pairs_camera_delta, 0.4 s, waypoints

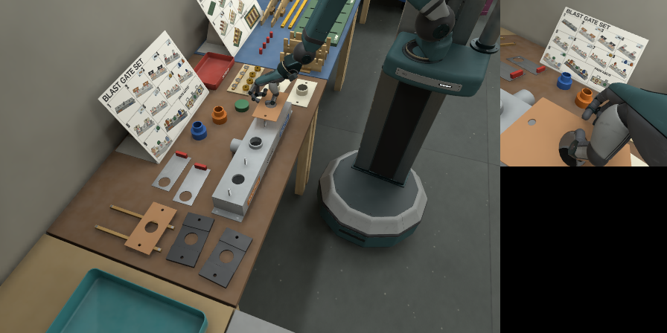R 42 -228 1308, -13 84 52, -94 -28 21, 10, tips 17 29 107, 18 63 108, 7 44 66. Base. Camera 1801, -4 -63 -78

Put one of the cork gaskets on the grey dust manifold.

position x=+1 y=+2 z=+1 rotation rx=-0.6 ry=+0.7 rz=-0.2 grip=-3 thumb thumb_x=-1 thumb_y=+1 thumb_z=-1 index index_x=+1 index_y=-4 index_z=-1 middle middle_x=+0 middle_y=+0 middle_z=+1 | base forward=+0 left=+0 turn_left=+0.0
